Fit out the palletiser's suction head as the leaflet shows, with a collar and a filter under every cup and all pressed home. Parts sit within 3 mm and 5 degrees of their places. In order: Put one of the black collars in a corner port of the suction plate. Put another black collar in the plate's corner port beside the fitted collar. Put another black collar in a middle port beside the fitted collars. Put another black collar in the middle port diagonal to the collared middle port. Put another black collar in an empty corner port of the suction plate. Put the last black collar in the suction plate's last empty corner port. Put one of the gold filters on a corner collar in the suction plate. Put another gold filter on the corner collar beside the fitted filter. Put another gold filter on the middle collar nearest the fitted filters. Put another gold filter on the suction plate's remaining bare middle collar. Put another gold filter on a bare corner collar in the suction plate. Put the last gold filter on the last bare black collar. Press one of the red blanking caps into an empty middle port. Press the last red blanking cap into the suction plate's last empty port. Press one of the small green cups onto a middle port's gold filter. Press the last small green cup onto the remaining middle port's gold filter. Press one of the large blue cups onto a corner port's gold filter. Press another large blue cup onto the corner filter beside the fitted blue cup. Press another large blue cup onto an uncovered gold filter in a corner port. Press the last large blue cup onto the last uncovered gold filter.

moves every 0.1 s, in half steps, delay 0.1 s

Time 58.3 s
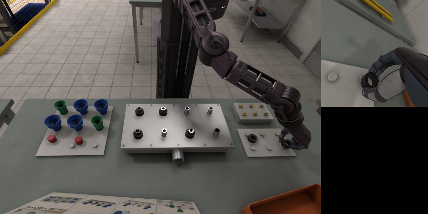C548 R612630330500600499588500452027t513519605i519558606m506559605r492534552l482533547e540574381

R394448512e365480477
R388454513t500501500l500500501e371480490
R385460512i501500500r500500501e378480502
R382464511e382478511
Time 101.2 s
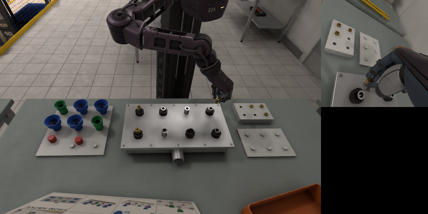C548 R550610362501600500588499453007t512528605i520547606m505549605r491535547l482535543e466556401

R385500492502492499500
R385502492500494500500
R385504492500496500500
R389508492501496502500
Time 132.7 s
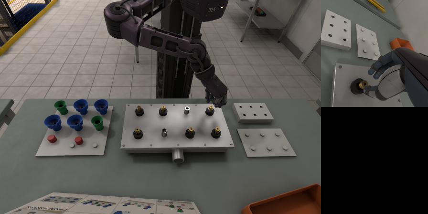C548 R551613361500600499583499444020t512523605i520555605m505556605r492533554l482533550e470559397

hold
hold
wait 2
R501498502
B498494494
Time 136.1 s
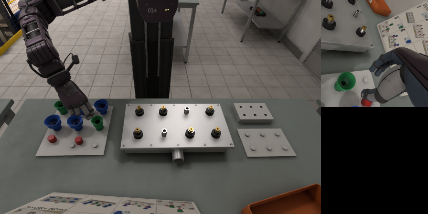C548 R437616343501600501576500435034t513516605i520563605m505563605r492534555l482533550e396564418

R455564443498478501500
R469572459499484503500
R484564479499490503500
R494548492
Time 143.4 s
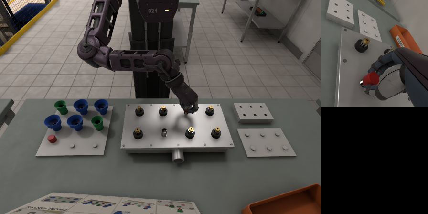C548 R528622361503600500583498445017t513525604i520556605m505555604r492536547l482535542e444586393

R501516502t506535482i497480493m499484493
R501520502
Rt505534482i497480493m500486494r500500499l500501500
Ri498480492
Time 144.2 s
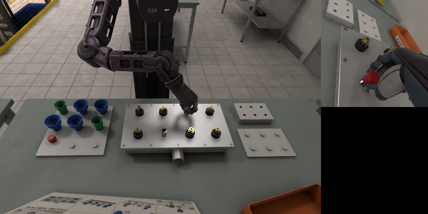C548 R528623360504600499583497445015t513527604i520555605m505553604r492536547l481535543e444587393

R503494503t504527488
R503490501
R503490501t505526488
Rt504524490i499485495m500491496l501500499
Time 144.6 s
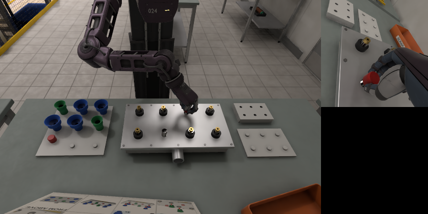C548 R528623361503600501583498445015t513526604i519555605m504553604r492536547l481535543e444586393

Rt504526489i498484495m500490496
hold
Rt504525489
R503494503t502513496i499492498m500495498
R501498502t500501500i501500500m500501500
R501500502t500499500i501502500m500502500
Rt500497500i500504500m500504500
Rt500492499i500507499m500508500r500500501l500499501
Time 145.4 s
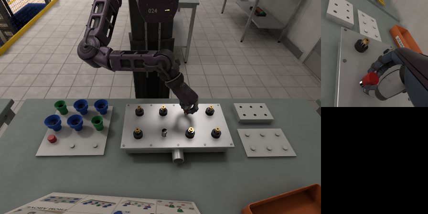C548 R528623360503600500583497445021t513523604i521557606m504555605r492536547l482535542e444586393

Rt500492499i500505499r500499503l500498504
Rt500495500i500502500m501503500l500499503
Rr500499505l501498503
R502490504t500501501l501499504
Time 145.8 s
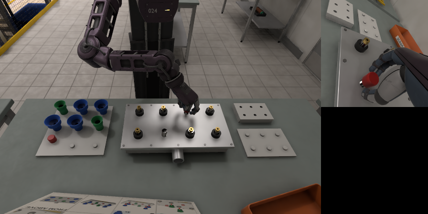C548 R528623360503600500583498445033t512516604i520562605m505561605r492535551l482533546e444586393

R502472504r500500503
R498450501t500499500i500501500m500502501r500500502
R491432500r500500502l500500501e489462481
R474424496l500500501
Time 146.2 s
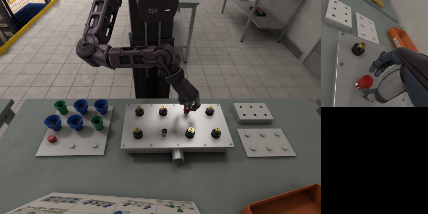C548 R527615360503600500583498445034t512516604i520562605m505563605r492534554l482532549e443582391

R455422492e456442485
R431430487501500502500r500499501e438438493
R411440483e422444506
R395454481e413456521
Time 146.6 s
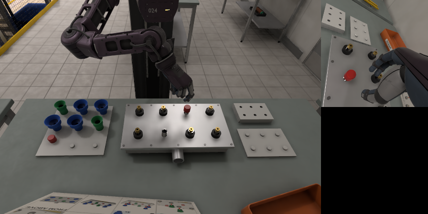C548 R515601358503600500583498445035t512515604i520563605m505563606r492534556l482532550e432572390

R390468479e412466533
R385478479
R386488476501500502500
R385496477
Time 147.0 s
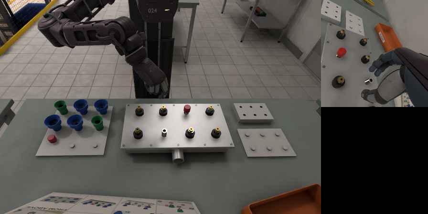C548 R493596353502600500583498445035t512515604i520563605m505563606r492533556l482532550e415566397

R385502477
R383506478
R385510477
R385514477
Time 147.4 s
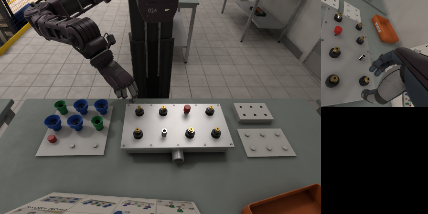C548 R470597349502600500583498445035t512515604i520563605m505563606r492533556l482532550e403562407

R386518476499500503500
R387522478
R387526478
R390530479
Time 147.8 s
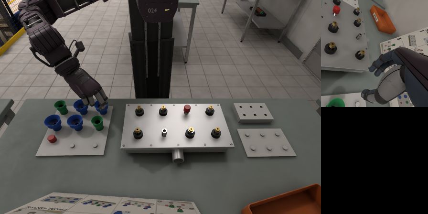C548 R448601344502600500583499445035t512515604i520563605m505563606r492533556l482532550e397561414

R390536479
R392542478
R394546479e504506494
R399554479499500503500
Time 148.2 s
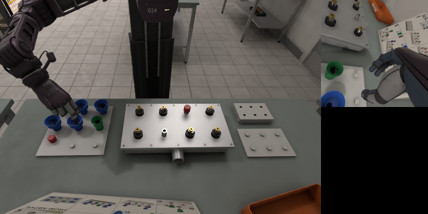C548 R426609339502600500583499445035t512515604i520563605m505563606r492533556l482532550e397562415

R403560480500500504500
R413570482
R427578484
R450574492
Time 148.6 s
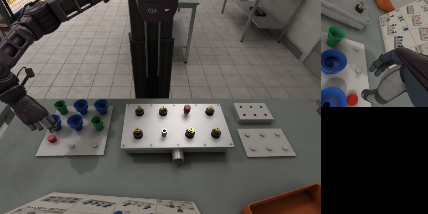C548 R408622336501600500583499445035t512515604i520563605m505563606r492533556l482532550e403567409

R474562496
R491542500
hold
hold
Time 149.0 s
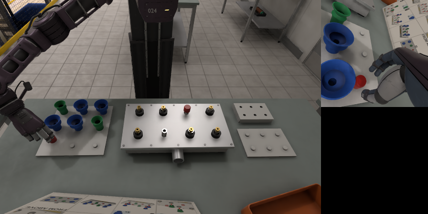C548 R405632335501600500583500445035t512515604i520563605m505563606r492533556l482532550e410570403

hold
hold
hold
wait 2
R504498505
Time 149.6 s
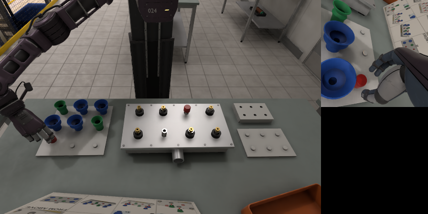C548 R405632335500600500583500445035t512515604i520563605m505563606r492533556l482532550e410570403

hold
hold
hold
R508510508
R512522512
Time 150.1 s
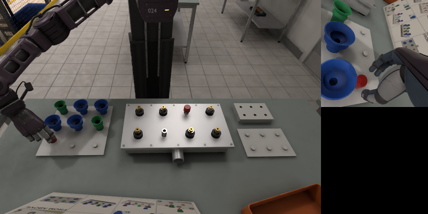C548 R405632335500600500583500445035t512515604i520563605m505563606r492533556l482532550e409571404

R510532513
R506532508
R504522505
hold
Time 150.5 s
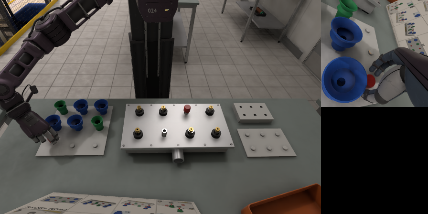C548 R406638337500600500583500445035t512515604i520563605m505563606r492533556l482532550e410574405

hold
Rt500505500i499495500m500494500
hold
R501498502t500505500i500494500m500494500
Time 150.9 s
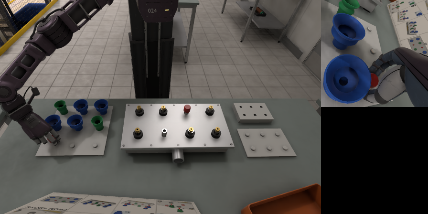C548 R406639337500600500583500445030t512518604i520560605m505560606r492533556l482532550e410574405

Rt500504500i500495500m500495500
Rt500504500i500496500
Rt500504500
Rt500503499i500498499m500498499
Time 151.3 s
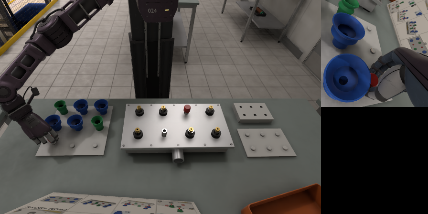C548 R406639336500600500583500445020t513522605i520555606m505555606r492533556l482532550e411574404

Rt501508498i499495499m500495498r500500498l500501498
Rt501512496i499493498m500493497l501500498
Rr500500497l501500498
Rt501513497i499492498m500493498l501500498
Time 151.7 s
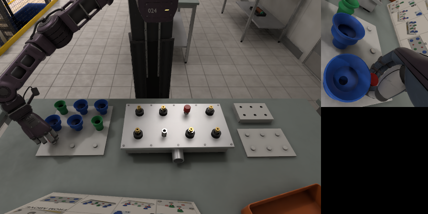C548 R406639336500600500583500445018t513523604i520554605m505553605r492533554l482533548e411574404

Rr500500498l500500498
Rr500500498l500500498
Rt501512497i499494498m499495498r500500498l500500498
R503492503t501509497i499495498m500496498r500500498
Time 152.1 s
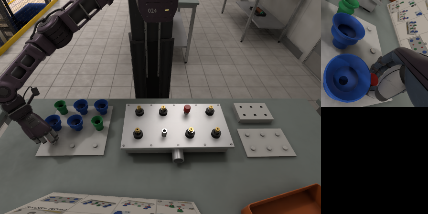C548 R406639336500600500583500445017t513523604i520553605m505553605r492533551l482533546e411574404

R503482503t501508498i500496499m500497499r500500498l500501498
R502470504t501507498r500501498
R502460504t501510498i499495499m500496499
R501456502t501511497m500495498l500501499
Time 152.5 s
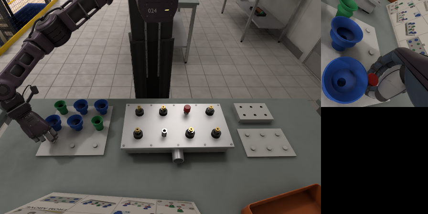C548 R406635337500600500583500445018t513523604i520554605m505553606r492534549l482534544e407572407

R503458501t501510498r499501499
R503468501t501509498
Rt500508498m499496498
Rr500501499
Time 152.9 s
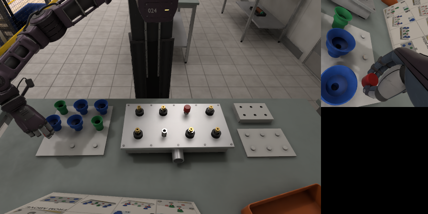C548 R406628336500600500583500445018t513523604i520554606m506553605r491535548l482535543e404570409

Ri500496499m500497499
Rt501509498i500495499
R502496504t501510498m500496499
R502486504i499495498r500501500
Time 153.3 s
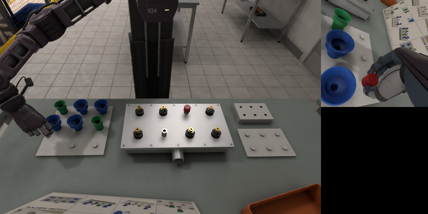C548 R406628336500600500583500445018t512523604i520554606m505553605r492536547l482535543e404570409

R502474504t501508498
R503466501t501507499i499496499m500497499
R507466501r500500501l500500501
R529470502t501508498m500496498e484482509
